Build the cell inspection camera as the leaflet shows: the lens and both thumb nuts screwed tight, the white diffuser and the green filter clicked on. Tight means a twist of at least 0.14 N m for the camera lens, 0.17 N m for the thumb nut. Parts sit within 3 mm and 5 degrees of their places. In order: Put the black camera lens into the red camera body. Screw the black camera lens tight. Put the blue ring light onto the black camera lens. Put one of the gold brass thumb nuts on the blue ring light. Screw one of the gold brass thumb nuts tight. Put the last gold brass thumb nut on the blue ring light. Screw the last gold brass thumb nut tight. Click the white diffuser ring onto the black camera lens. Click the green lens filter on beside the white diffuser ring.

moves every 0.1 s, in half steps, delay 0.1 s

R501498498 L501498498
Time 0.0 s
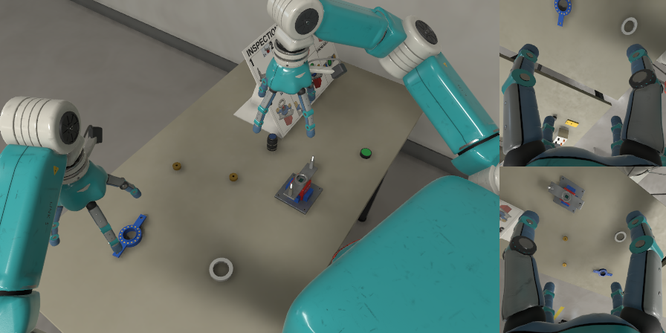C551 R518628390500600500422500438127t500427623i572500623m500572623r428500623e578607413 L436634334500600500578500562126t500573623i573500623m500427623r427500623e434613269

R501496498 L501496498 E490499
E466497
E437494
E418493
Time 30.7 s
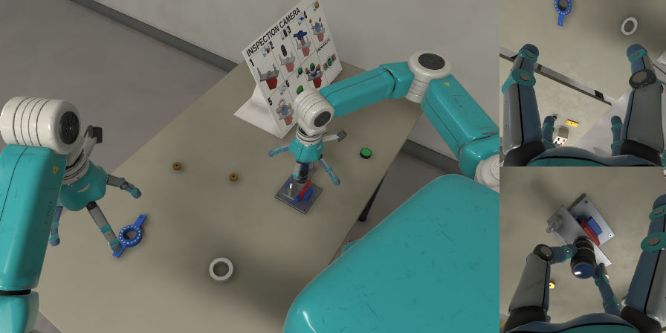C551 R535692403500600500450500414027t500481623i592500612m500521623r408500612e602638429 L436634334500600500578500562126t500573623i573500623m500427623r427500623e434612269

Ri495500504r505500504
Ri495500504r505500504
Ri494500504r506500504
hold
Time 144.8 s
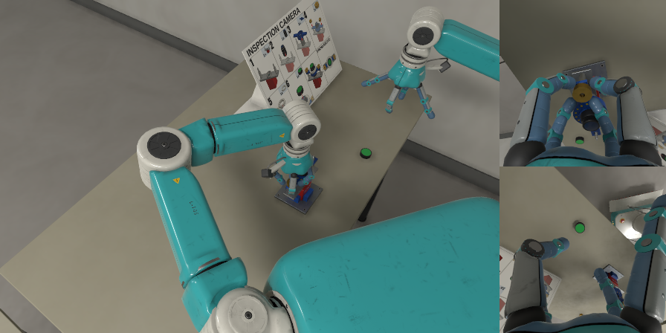C551 R595664437500600500436500423051t500468623i593500611m500532623r405500610e656627401 L527690392501600500400501509030t500521623i521500623m500478623r479500623e462629359

Lt500498500i498500500m500503500r503500500
Lt500495500i495500500m500506500r505500500
Lr505500500
Lt500495500i495500500m500506500r505500500
Lt500500499i500500499m500502499r505500500
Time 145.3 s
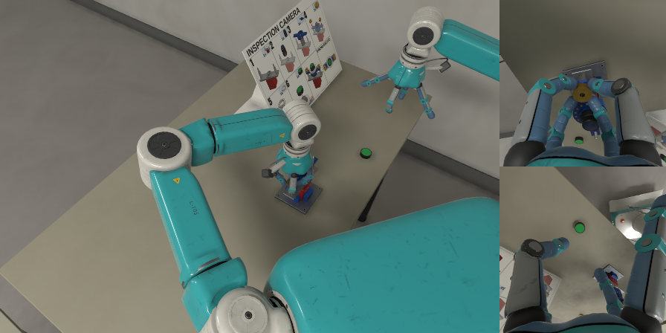C551 R595664437500600500436500423051t500468623i593500611m500532623r405500610e656627401 L527690392500600500400500509022t500518623i518500624m500483624r483500623e462629359

L500500500t500498499i497500499m500504498r502500499
Lt500495498i492500497m500509496r507500497
Li491500497
Lt500495498r506500497
L500498497501516501500t500494497i491500496m500509496r507500496
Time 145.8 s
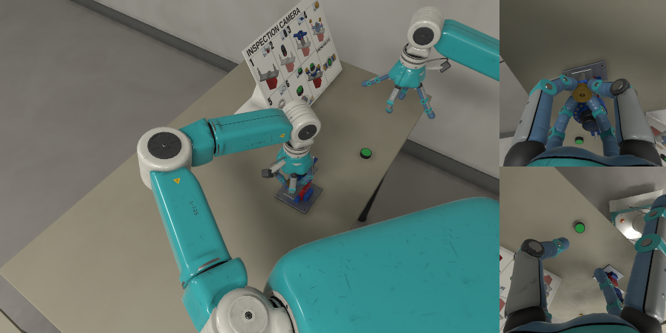C551 R595665437500600500436500423051t500468623i593500611m500532623r405500610e656627401 L527690392501600500400501509020t500517623i518500623m500483624r484500623e462629359

L500498497501536501500i490500496m500510496r508500496
L499498499500562500500t500494497m500511495
L500498500500582500500t500496498i493500497m500508496r506500497
L501498499500594500500
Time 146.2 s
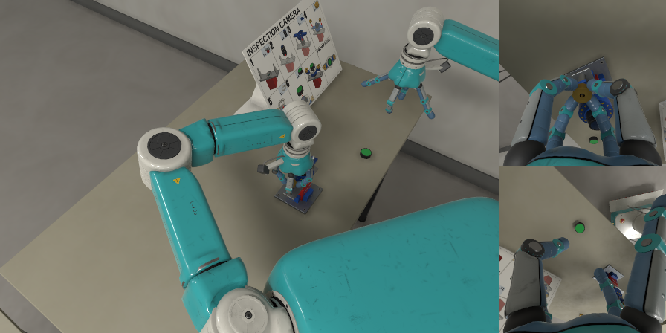C551 R595665437500600500436500423051t500468623i593500611m500532623r405500610e656628401 L526690392500600500409500542020t500517623i518500623m500484623r484500623e462630360

L501496499500596500500t500495498i491500496m500509496r507500497
L500498500500596500500t500494498m500510496r508500497
L500498500501596501500
L500498500501598501500i490500496
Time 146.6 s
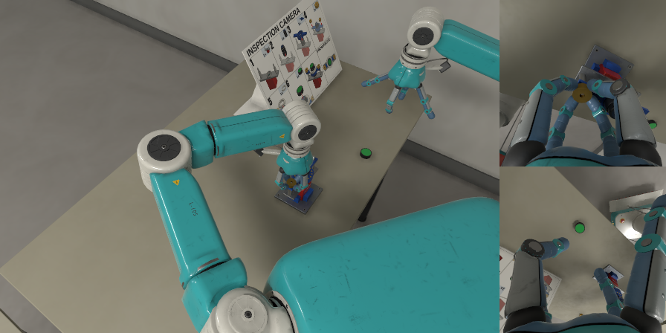C551 R595665437500600500436500423051t500468623i593500611m500532623r405500610e656627401 L527690392500600500459500591020t500517623i518500623m500483623r484500623e462631360

L500498500500598500500r509500496
L500498500500596500500m501511495
L500498500500596500500m501511495
L500496500500596500500
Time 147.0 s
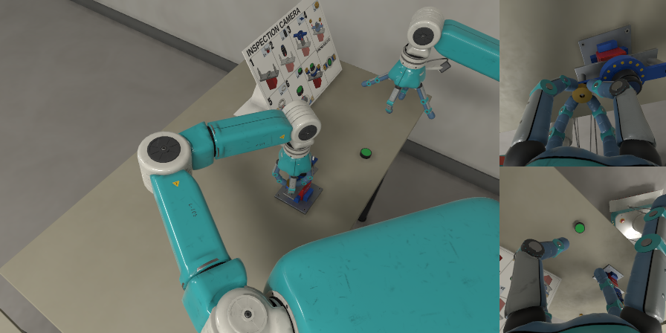C551 R595665437500600500436500423051t500468623i593500611m500532623r405500610e656627401 L527690392500600500529500596020t500516623i517500623m500483623r484500623e462632360

L500498500500598500500
L500498500501598499500
L500498500501596499500
L500498500500596500500
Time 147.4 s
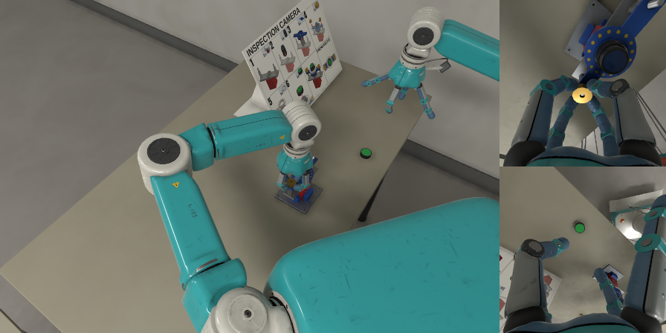C551 R595665437500600500436500423051t500468623i593500611m500532623r405500610e656627401 L526690392500600500585500553020t500517623i517500623m500483623r484500623e461634360

L501496501501598501500
L501498501500598500500
L501498501500596500500
L501496501500596500500
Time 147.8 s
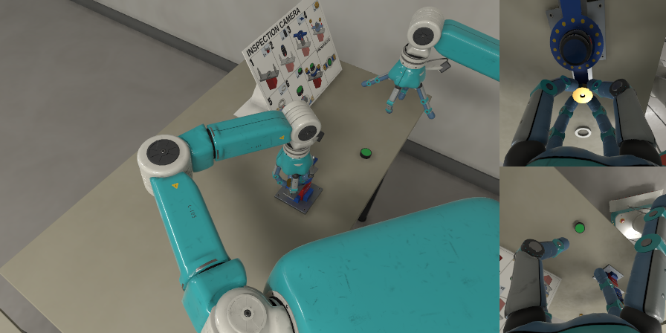C551 R595665437500600500436500423051t500468623i593500611m500532623r405500610e656627401 L526691392500600500599500484020t500517623i517500623m500484623r484500623e462634360

L503496500501596499500
L503498500501598499500
L501498499500596500500
L501498499501598501500
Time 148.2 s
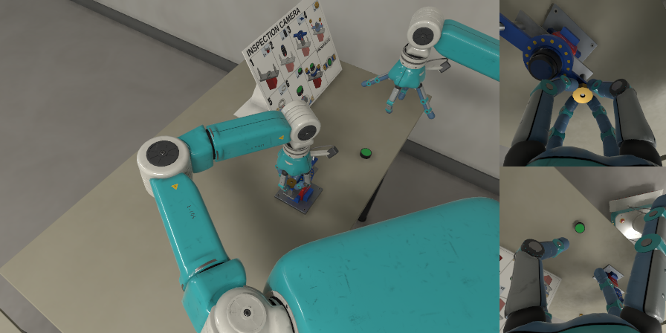C551 R595665437500600500436500423051t500468623i593500611m500532623r405500610e656627401 L526690392500600500564500423020t500517623i517500623m500484623r484500623e461635360

L503498500500598500500
L503496500500596500500
L503498500500596500500
L501498499500598500500
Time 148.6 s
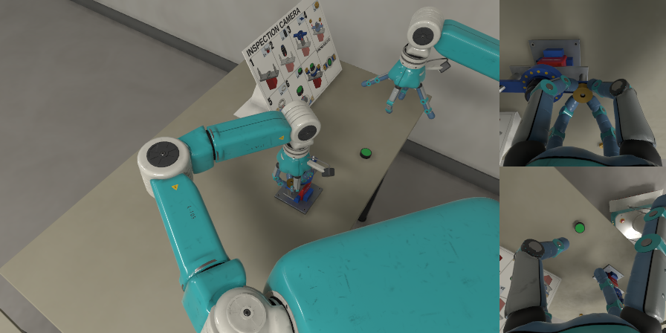C551 R595665437500600500436500423051t500468623i593500611m500532623r405500610e656627401 L526690392500600500497500400020t500517623i517500623m500484623r484500623e461636360

L501496499500596500500t500493497i491500496m500509496
L501498499500580500500
L501498499500560500500t500494497i492500497m500508497r508500497
L501496499500536500500r508500496
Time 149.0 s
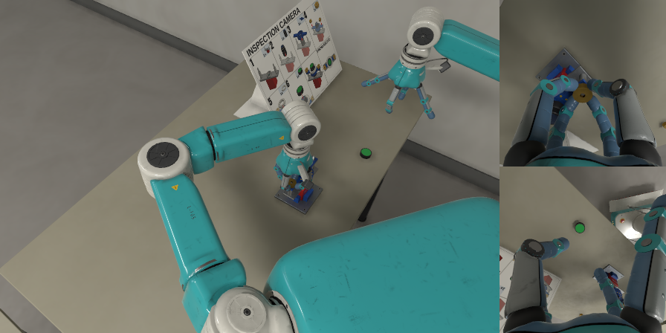C551 R595665437500600500436500423051t500468623i593500611m500532623r405500610e656627401 L526691392500600500439500421020t500517623i517500623m500484623r484500623e461636360

Lt500493497i491500496m500509496r509500496
Lt500494497i492500496m500508496r508500496
Lt500495498i493500497m500507497r506500497
Lt500496498i494500498m500506498r505500498
Lt500498499i498500499m500503499r502500499
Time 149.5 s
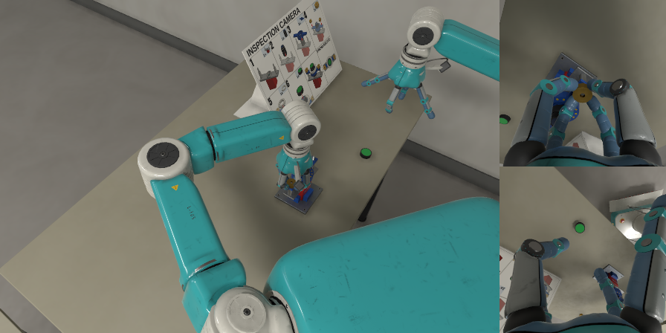C551 R595664437500600500436500423051t500468623i593500611m500532623r405500610e656627401 L526690392500600500431500428023t500519623i519500623m500482624r482500623e461636360

Lt500501500i501500500m500499500r499500500
Lt500502500i502500500m500498500r498500500
Lt500503500i503500500m500497500r497500500
Lt500503500i503500500m500497500r497500500
Lm500496500r497500500
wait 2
L501492499500482500500
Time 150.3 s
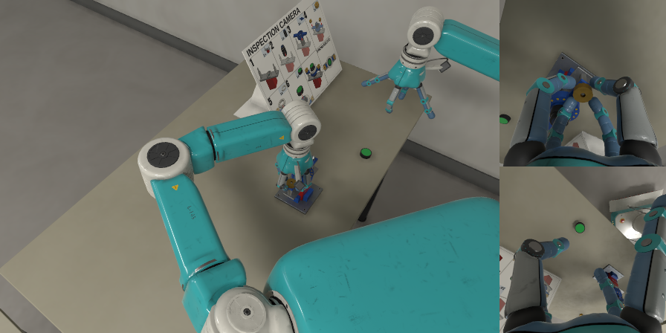C551 R595664437500600500436500423051t500468623i593500611m500532623r405500610e656627401 L526690392500600500431500428029t500522623i522500623m500479623r479500623e462636360

L501486499500458500500m500498500
L500486500500430500500
L499492499500406500500
L500496497500392500500m500501500
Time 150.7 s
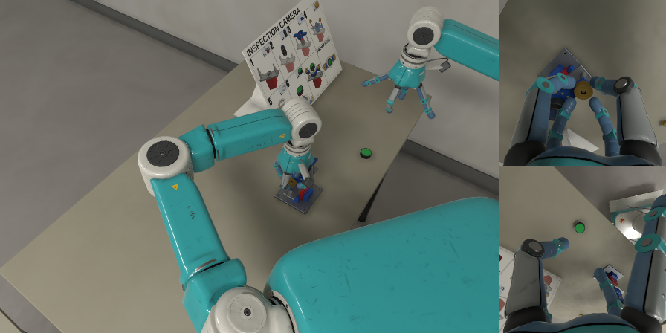C551 R595664437500600500436500423051t500468623i593500611m500532623r405500610e656627401 L527689392500600500463500407031t500522623i522500623m500478623r479500623e462635360

L501498499500388500500m500501500
L501498499500388500500
L501498499500388500500
L500498497500388500500
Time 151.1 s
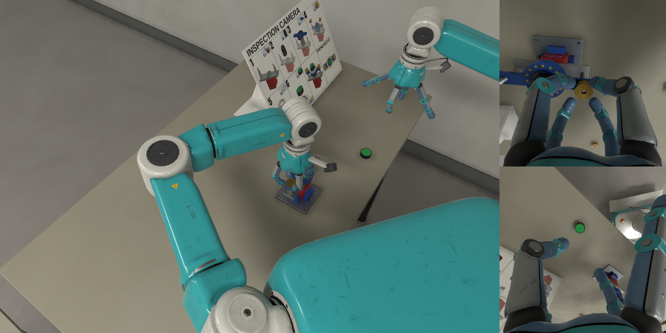C551 R595664437500600500436500423051t500468623i593500611m500532623r405500610e656627401 L527689392500600500543500410030t500522623i522500623m500478623r479500623e462635360

L500498497500388500500
L501498499500388500500
L501496499501388501500
L503496497501388501500
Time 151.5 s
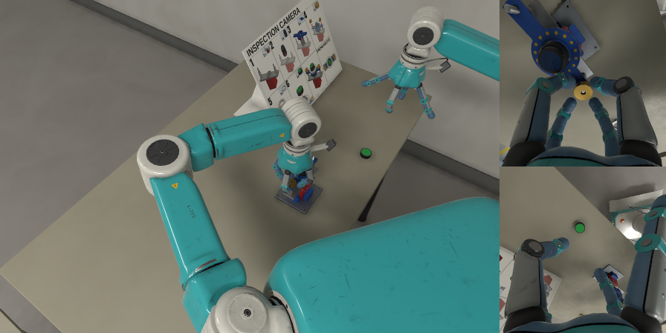C551 R595664437500600500436500423051t500468623i593500611m500532623r405500610e656627401 L527689392500600500596500471030t500522623i522500623m500479623r479500623e462634360

L501496496500388500500
L500498497501388499500
L500498500500388500500
L500498500500388500500
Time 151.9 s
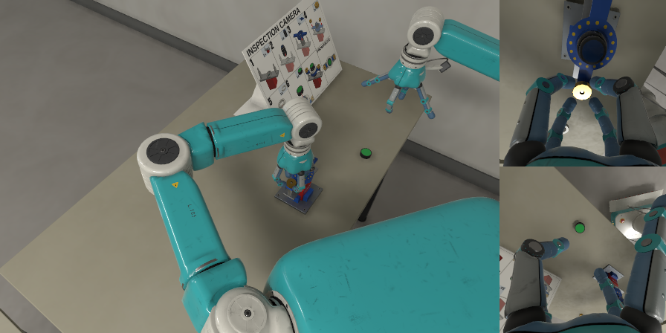C551 R595664437500600500436500423051t500468623i593500611m500532623r405500610e656627401 L527689392500600500586500551030t500522623i522500623m500479623r479500623e462633360

L500498497500388500500
L500498497500388500500
L500496497500388500500e500488500
L501496499500388500500
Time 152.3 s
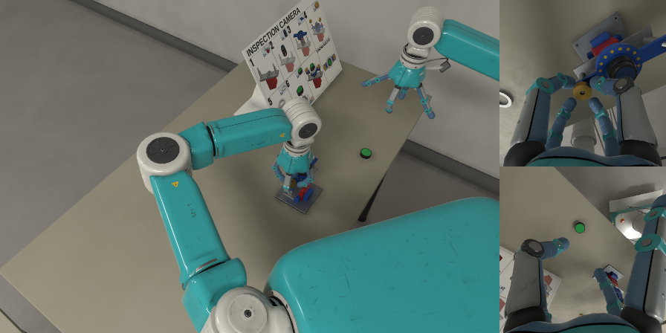C551 R595664437500600500436500423051t500468623i593500611m500532623r405500610e656627401 L526689392500600500520500598030t500522623i522500623m500479623r479500623e462632360

L501498499500386500500
L499498499500388500500
L499496499500388500500
L500498497500388500500
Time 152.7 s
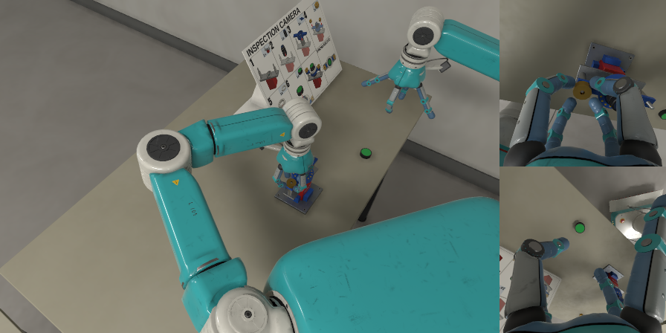C551 R595665437500600500436500423051t500468623i593500611m500532623r405500610e656627401 L526689392500600500441500580030t500522623i522500623m500479623r479500623e462630359

L501498499500390500500
L501502499500406500500
L500508500500430500500
L499508499500462500500
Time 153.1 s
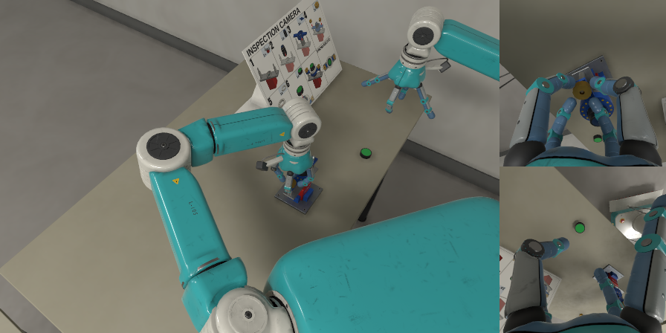C551 R595664437500600500436500423051t500468623i593500611m500532623r405500610e656627401 L526690392500600500402500520030t500522623i522500623m500479623r479500623e462630359

L500502497500486500500
hold
L501498499
Lt500497500i497500500m500503500r502500500
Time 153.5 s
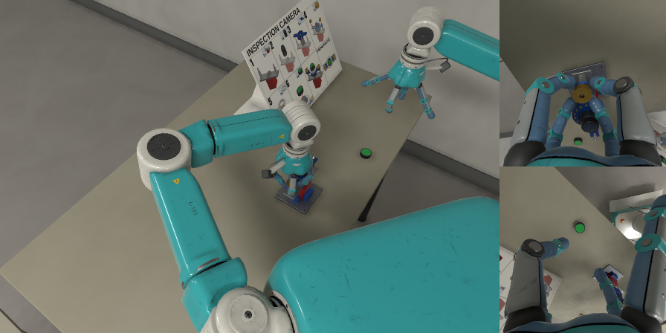C551 R595664437500600500436500423051t500468623i593500611m500532623r405500610e656627401 L526691392500600500400500509030t500522623i522500623m500479623r479500623e462630360

Lt500495500i494500500m500505500r505500500
Lt500495500m500505500
Lt500494500i494500500m500506500r505500500
Lt500499500i499500500m500501500r505500500
Lt500497499i495500498m500505498r504500499
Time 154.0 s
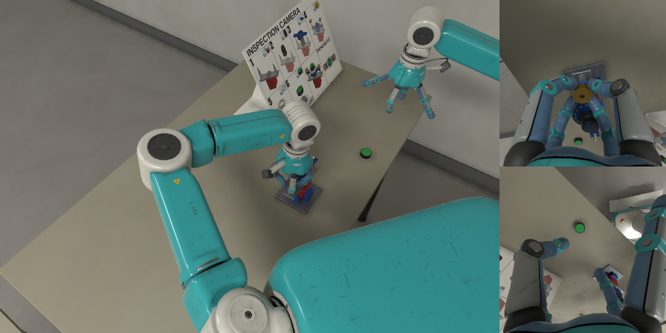C551 R595665437500600500436500423051t500468623i593500611m500532623r405500610e656627401 L526691392500600500400500509022t500517624i519500624m500482624r483500624e462630360

Lt500494497i489500495m500510495r508500496
Lt500494497i490500495m500509496r506500496
Li491500496
hold
L501500499m500508497
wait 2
Li490500496m500509496r507500497
Lt500494497i489500495m500510495r508500496
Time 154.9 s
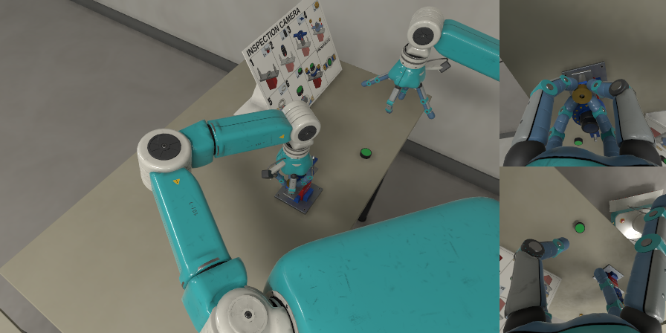C551 R595665437500600500436500423051t500468623i593500611m500532623r405500610e656627401 L526691392500600500400500509020t500516623i518500624m500483624r484500623e462630360

L501500499500516500500t500493497
L500498500500536500500
L500498500500562500500r508500497
L501498499501584501500
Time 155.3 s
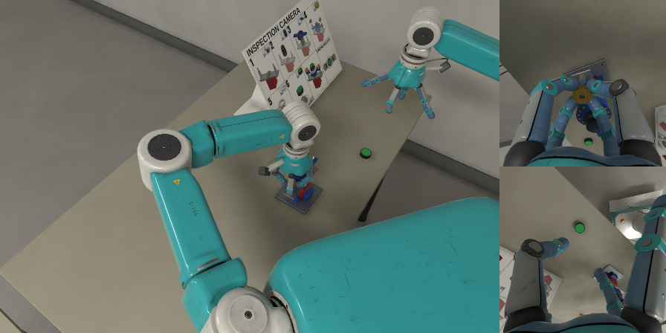C551 R595665437500600500436500423051t500468623i593500611m500532623r405500610e656627401 L526691392500600500406500534020t500516623i517500623m500483623r484500622e462631360

L501498499501594501500
L500498500500596500500
L499496499500596500500
L499498499500598500500
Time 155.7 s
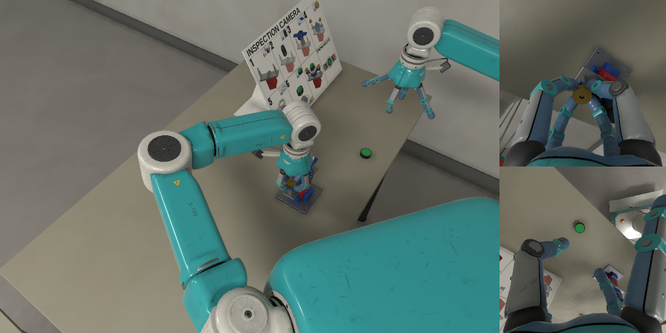C551 R595665437500600500436500423051t500468623i593500611m500532623r405500610e656627401 L526691392500600500450500587020t500516623i517500623m500483623r484500623e462632360

L500498500500598500500
L500498500500598500500
L499498499500596500500
L499496499500596500500
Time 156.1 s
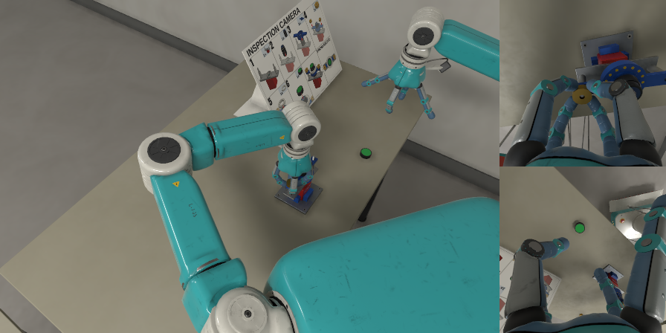C551 R595665437500600500436500423051t500468623i593500611m500532623r405500610e656627401 L526691392500600500520500598020t500516623i517500623m500483623r483500623e462633360

L499498499500596500500
L500498500500598500500
L500498500500598500500
L500498500501596499500
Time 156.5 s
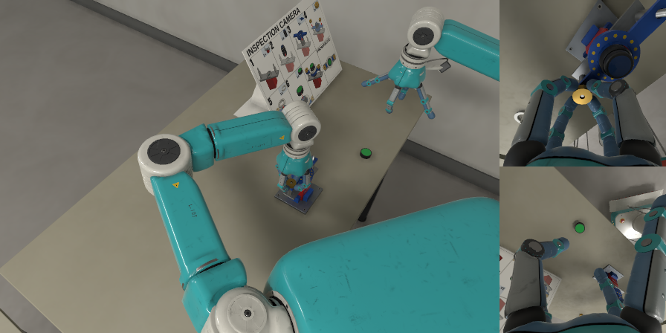C551 R595665437500600500436500423051t500468623i593500611m500532623r405500610e656627401 L526691392500600500580500560020t500516623i517500623m500483623r483500623e462634360

L499498499501596499500
L500498500501598501500
L500498500501598501500
L500496500500596500500
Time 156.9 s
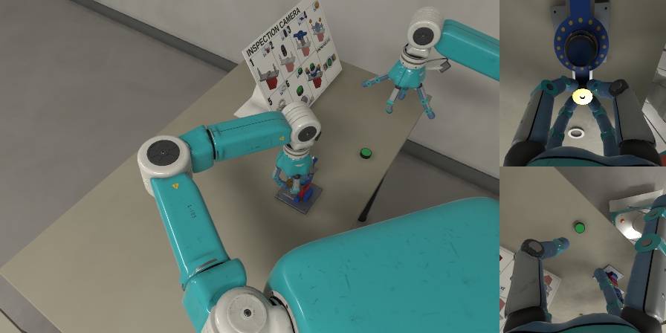C551 R595665437500600500436500423051t500468623i593500611m500532623r405500610e656627401 L526691392500600500600500493020t500516623i517500623m500483623r483500623e462635360

L500496500500596500500
L500498500500596500500
L500498500500598500500
L500498500500598500500
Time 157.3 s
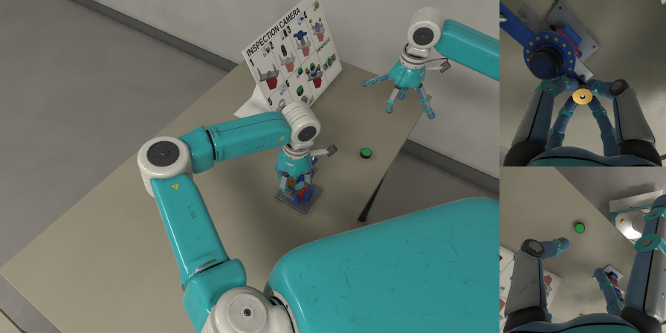C551 R595665437500600500436500423051t500468623i593500611m500532623r405500610e656627401 L526691392500600500571500429020t500516623i517500623m500483623r483500623e461636360

L500498500500598500500
L500498500500596500500
L500498500501596501500
L500496500503596500500
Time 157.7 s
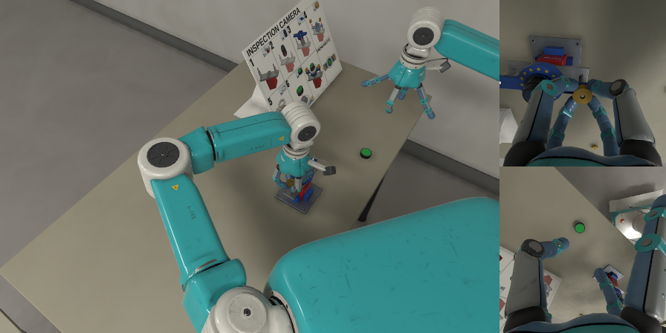C551 R595665437500600500436500423051t500468623i593500611m500532623r405500610e656627401 L526691392500600500506500400020t500516623i517500623m500483623r483500623e461636360

L500498500500598500500
L500498500500596500500
L500496500500580500500
L500498500500560500500
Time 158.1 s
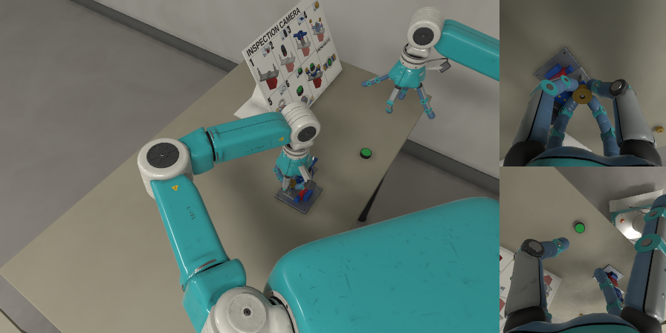C551 R595665437500600500436500423051t500468623i593500611m500532623r405500610e656627401 L526691392500600500443500418020t500516623i517500623m500483623r484500623e461637360

L500498500500536500500t500493496i490500496m499509497r509500496
hold
hold
L501498499500500500500t500494498i492500497m499508497r508500497
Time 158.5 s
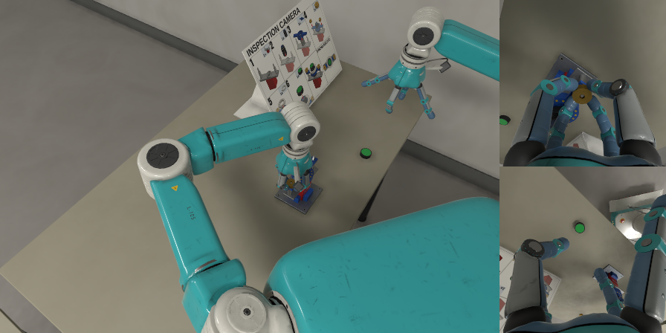C551 R595665437500600500436500423051t500468623i593500611m500532623r405500610e656627401 L526691392500600500430500428023t500518623i519500624m500482623r482500623e461637360

Lt500497499i496500499m500503499r503500499
Lt500501500i501500500m500499500r499500500
Lt500502500i502500500m500498500r498500500
Lt500503500i503500500m500497500r497500500
Lt500503500i503500500m500496500r497500500
Lr497500500
Lm500496500
L501496499500498500500
L501490499500482500500m500496501
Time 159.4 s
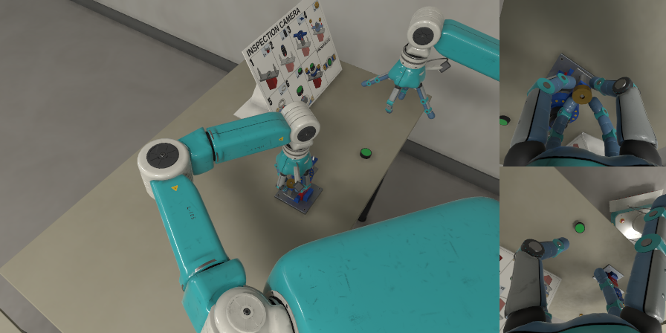C551 R595664437500600500436500423051t500468623i593500611m500532623r405500610e656627401 L526691392500600500430500428028t500521623i522500624m500480623r479500623e461637360

L501484499501460501500m500496501
L501486499501430501500
L501492499500404500500
L500498497500392500500m500501500
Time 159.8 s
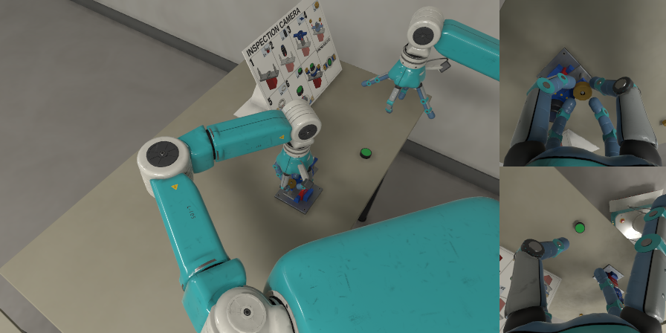C551 R595664437500600500436500423051t500468623i593500611m500532623r405500610e656627401 L526689392500600500463500407031t500521623i522500624m500477623r479500623e462635360

L500498497500388500500i500500499
L501498499501388499500t500501500
L500496500501388499500
L501498499500388500500
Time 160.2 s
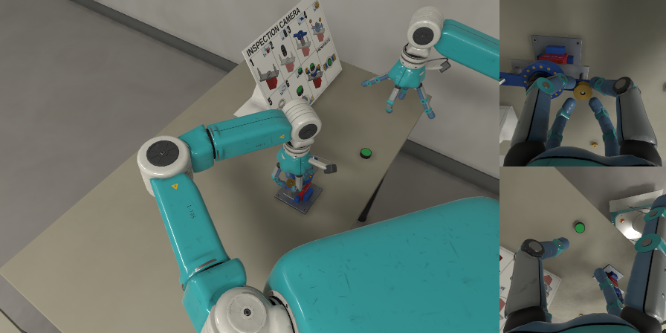C551 R595664437500600500436500423051t500468623i593500611m500532623r405500610e656627401 L526689392500600501543500410030t500521623i521500623m500478623r479500623e461635360

L501498499500388500500r499500500
L501498499500388500500
L500496497500388500500
L500498497500386500500
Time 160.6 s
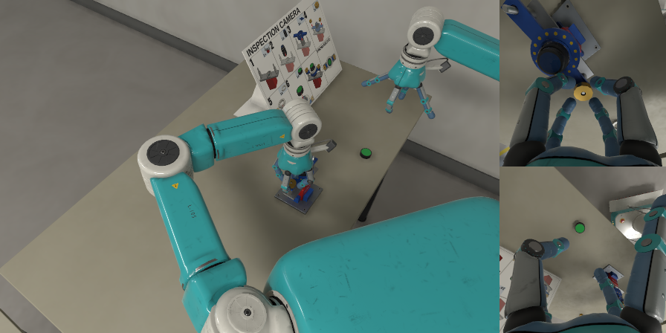C551 R595664437500600500436500423051t500468623i593500611m500532623r405500610e656627401 L526689392500600500596500471031t500522623i522500623m500478623r478500623e462634360

L501498499501386499500
L500498500501388499500
L499496499500388500500
L499498499500388500500
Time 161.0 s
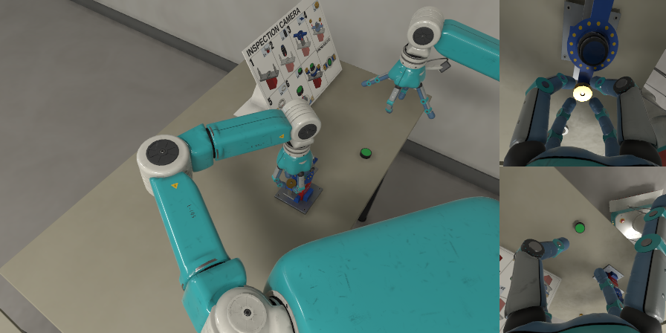C551 R595664437500600500436500423051t500468623i593500611m500532623r405500610e656627401 L526690392500600500586499552031t500522623i522500623m500478623r478500623e461634360

L500498497500388500500e499490499
L500498497500388500500
L501496499500388500500
L501496499500388500500
